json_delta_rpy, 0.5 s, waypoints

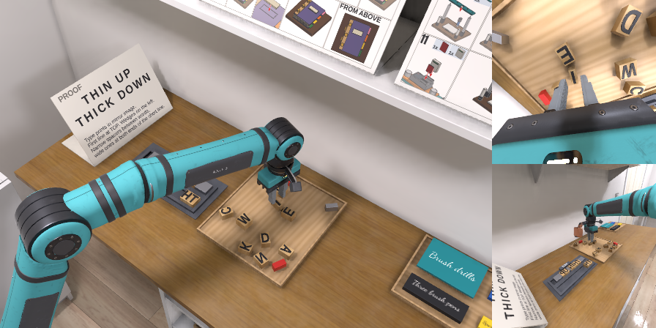R 782 -353 58, 0 0 -100, -94 34 0, 26. Base. Camera 13 -717 1137, 57 34 -75, 52 -85 1

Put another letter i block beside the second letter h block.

{"arm": {"position": {"x": 0.1, "y": -1.8, "z": -27.1}, "rotation": {"roll": -0.2, "pitch": -0.1, "yaw": 0.1}}, "base": {"forward": 0.1, "left": 0.3, "turn_left": 0.0}}
